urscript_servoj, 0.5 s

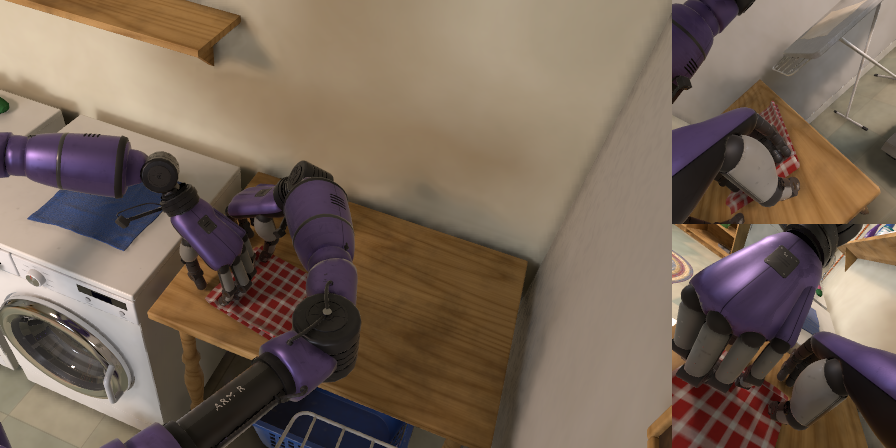R joints 94 29 -95 59 124 -63 -61, 921 -210 30, 0 0 -100, 14 99 0, 50, tips 26 44 218, 37 120 220, 7 121 220, -22 121 212, -48 125 191. L joints 96 3 -100 66 121 -53 -46, 755 -187 30, 0 0 -100, 14 99 0, 50, tips 26 -44 217, 37 -120 219, 7 -120 219, -22 -121 213, -48 -124 191. Torso joints 381. Camera -44 -713 1222, 68 19 -70, 36 -93 9
servoj([1.6337, 0.5052, -1.6589, 1.0372, 2.1562, -1.0987, -1.0691]) # right
rq_move(178) # right
set_thumb([0.026, 0.044, 0.218]) # right
set_index([0.037, 0.120, 0.220]) # right
set_middle([0.007, 0.121, 0.220]) # right
set_ring([-0.022, 0.121, 0.212]) # right
set_little([-0.048, 0.125, 0.191]) # right
servoj([1.6823, 0.0563, -1.7460, 1.1535, 2.1123, -0.9207, -0.8076]) # left
rq_move(179) # left
set_thumb([0.026, -0.044, 0.217]) # left
set_index([0.037, -0.120, 0.219]) # left
set_middle([0.007, -0.120, 0.219]) # left
set_ring([-0.022, -0.121, 0.213]) # left
set_little([-0.048, -0.124, 0.191]) # left
set_torso([0.381])

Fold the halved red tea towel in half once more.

servoj([1.6341, 0.5051, -1.6595, 1.0379, 2.1553, -1.0977, -1.0686]) # right
rq_move(211) # right
set_thumb([0.026, 0.053, 0.218]) # right
set_index([0.036, 0.106, 0.220]) # right
set_middle([0.007, 0.109, 0.220]) # right
set_ring([-0.022, 0.114, 0.212]) # right
set_little([-0.048, 0.115, 0.191]) # right
servoj([1.6823, 0.0572, -1.7458, 1.1548, 2.1116, -0.9196, -0.8073]) # left
rq_move(203) # left
set_thumb([0.027, -0.050, 0.217]) # left
set_index([0.036, -0.110, 0.220]) # left
set_middle([0.007, -0.110, 0.219]) # left
set_ring([-0.022, -0.111, 0.213]) # left
set_little([-0.048, -0.115, 0.191]) # left
